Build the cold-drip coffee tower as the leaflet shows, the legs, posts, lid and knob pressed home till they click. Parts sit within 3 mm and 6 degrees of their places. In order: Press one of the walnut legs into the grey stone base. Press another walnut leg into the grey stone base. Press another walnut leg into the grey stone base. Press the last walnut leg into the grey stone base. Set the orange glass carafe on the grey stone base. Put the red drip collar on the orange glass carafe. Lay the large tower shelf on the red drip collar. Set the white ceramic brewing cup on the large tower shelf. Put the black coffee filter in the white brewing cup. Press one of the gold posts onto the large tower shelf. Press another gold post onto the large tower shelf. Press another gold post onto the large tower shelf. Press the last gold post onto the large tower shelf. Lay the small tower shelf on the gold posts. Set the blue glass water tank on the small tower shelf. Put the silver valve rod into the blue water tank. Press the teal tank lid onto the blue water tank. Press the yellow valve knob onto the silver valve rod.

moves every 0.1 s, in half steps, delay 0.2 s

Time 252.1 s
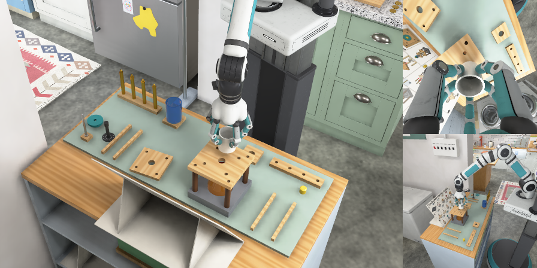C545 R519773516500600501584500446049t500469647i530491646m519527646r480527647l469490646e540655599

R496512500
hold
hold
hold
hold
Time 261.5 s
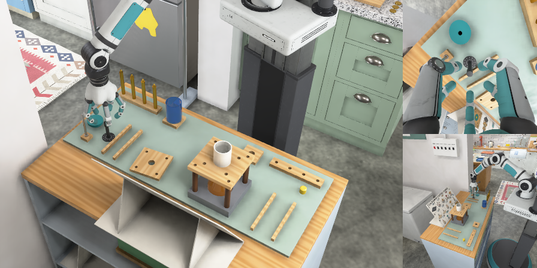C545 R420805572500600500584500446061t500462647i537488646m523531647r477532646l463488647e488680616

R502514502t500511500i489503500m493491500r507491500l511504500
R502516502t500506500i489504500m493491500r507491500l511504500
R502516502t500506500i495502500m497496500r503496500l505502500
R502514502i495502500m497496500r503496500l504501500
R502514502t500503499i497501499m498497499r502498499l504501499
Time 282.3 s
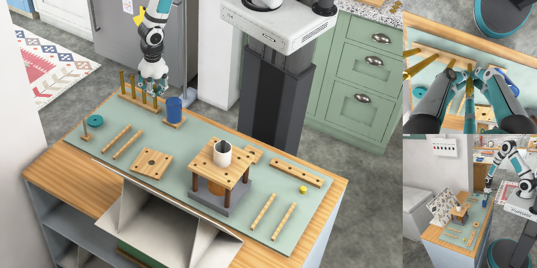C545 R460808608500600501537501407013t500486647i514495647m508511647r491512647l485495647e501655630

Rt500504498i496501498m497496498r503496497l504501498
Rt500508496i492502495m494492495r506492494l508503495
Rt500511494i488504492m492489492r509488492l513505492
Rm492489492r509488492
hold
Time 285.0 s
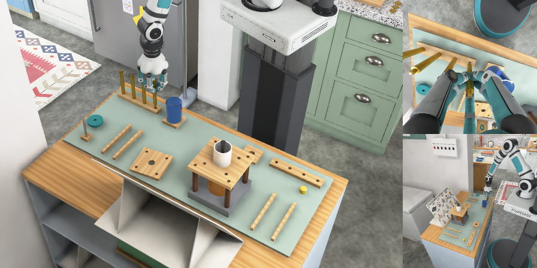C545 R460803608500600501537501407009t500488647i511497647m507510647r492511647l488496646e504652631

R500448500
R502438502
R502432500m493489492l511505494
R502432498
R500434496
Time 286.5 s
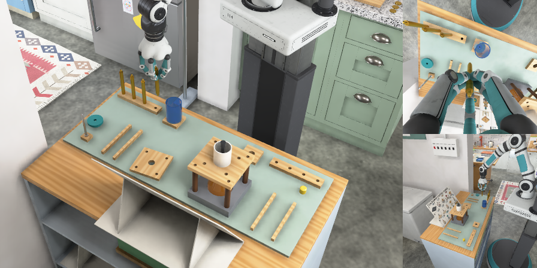C545 R465773587500600501537501407009t500488647i511497646m507510646r492511647l487496646e523640633

R519492441
R519492441
R518492439m491491494r507487492l512504493
R518492439
R517490441
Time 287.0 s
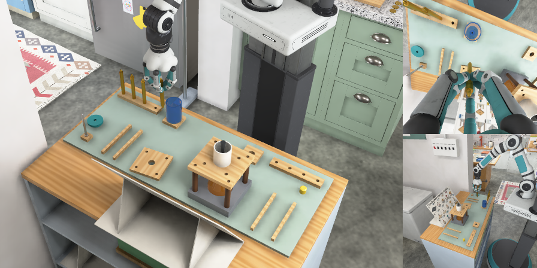C545 R470771570500600501537501407009t500488647i510497646m508509646r493512647l487496647e524643626

R517490443
R517490441m490492493
R516492439
R518494439
R518492439
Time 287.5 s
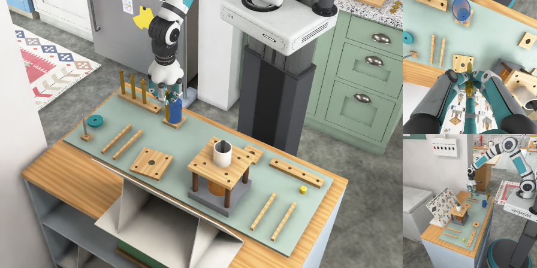C545 R475769553500600501537501407009t500488647i510497646m508509647r493512647l487496647e524646618

R517492441r506486492
R515492441
R514490439
R516490439
R519492441t499508496i490503494r507486491
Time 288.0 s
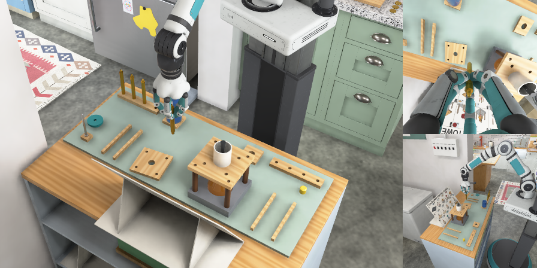C545 R480768535500600501537501407009t500488647i510497646m507509647r492511647l487496647e525652609

R523492445
R531492448
R541494453
R550496459498500500500
R552496465t499509495i491502494m491493493l513505492
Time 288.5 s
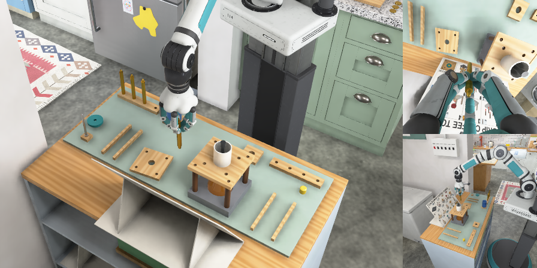C545 R486766519500600501537501407009t500488647i510497646m507509646r492511647l487495647e526658601

R552496469
R554498467
R556500467
R556498469t499509495i492502495m491493494
R558498473
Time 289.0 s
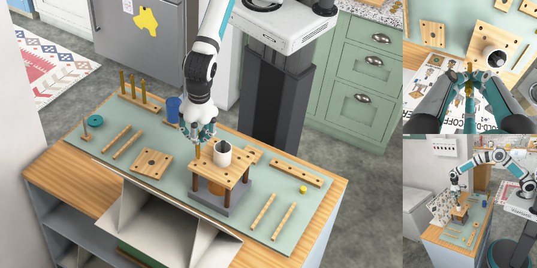C545 R500766508500600501537501407009t500488647i510497646m507509646r492511647l487495647e532661595

R559502478
R557508483
R545510489
R530510494
R512506499
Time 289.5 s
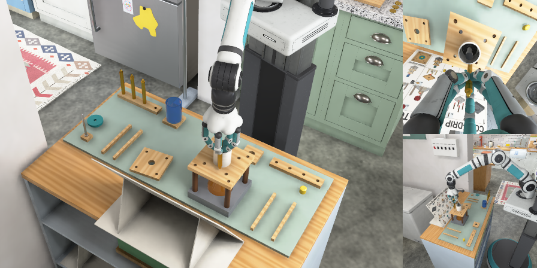C545 R516767500500600501537501407009t500488647i510497646m507509646r492511647l487495647e538664591

Rt499509495i493502496r507486491l513506491
hold
hold
hold
hold
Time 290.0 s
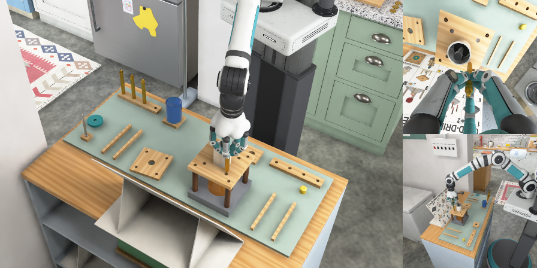C545 R520769499500600500537500407009t500488647i510497646m507509646r492511647l487495646e540664590

hold
R500496504
hold
Rt499509496i493501497m491494495r507485491
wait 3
R500500502498500502500t499509495
R500502500496500502500
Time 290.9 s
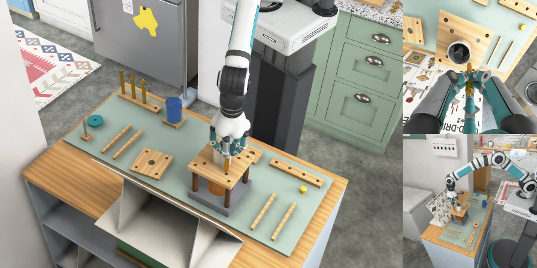C545 R520769499500600500537500407009t500488647i510497646m507510646r492511647l487495646e540664590

R500502500
hold
hold
hold
R500498504
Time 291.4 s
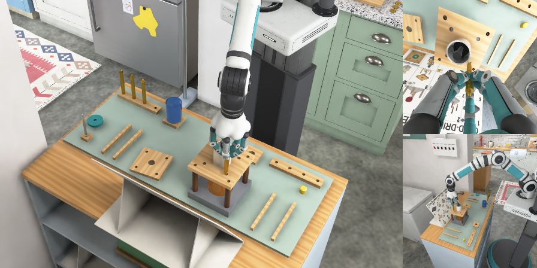C545 R520770498499600499537499407009t500488647i510497646m507510647r492511647l487495646e540664590

hold
Rt499509495i494501497r507485490l513507492
Rt499509495
Rt499509495
Rt499509495
R502498504t499509495
Rt499509495i494500497
R502500504t499509495
R502502504t499509495
R502504504t499509495
R500504504t499509495
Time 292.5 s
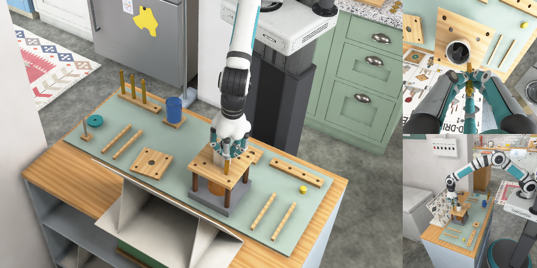C545 R520770498499600499537499407009t500488647i510497646m507510647r492511647l487496646e540664590

R500504504t499509495
R500506504t499509495
Rt499509495
Rt499509495
Rt499509495
Rt499509495
Rt499509495l513507492
Rt499509495
Rt499509495i495500497
Rt499509495
Rt499509495
R500504504t499509495
R500502504t499509495
R500500504t499509495
R500498504t499509495
R500496504t499509495
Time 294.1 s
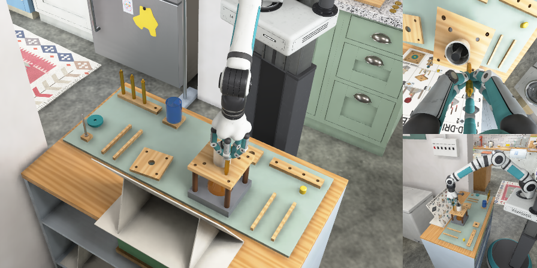C545 R520770498499600499537499407009t500488647i511497646m507510647r492511647l487496646e540664590

R500496506t499509495
R498496506t499509495
R498496504500500498500t499509495
Rt499509495
Rt499509495
Rt499509495i495500498
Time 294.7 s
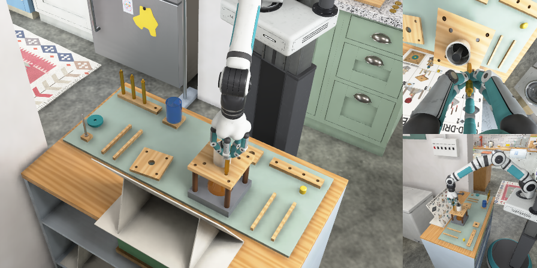C545 R520770499500600499537499407009t500488647i511497646m507510647r492511647l487496646e540664590

Rt499509495m491494494
Rt499509495l513508492
Rt499509495
Rt499509495
Rt499509495
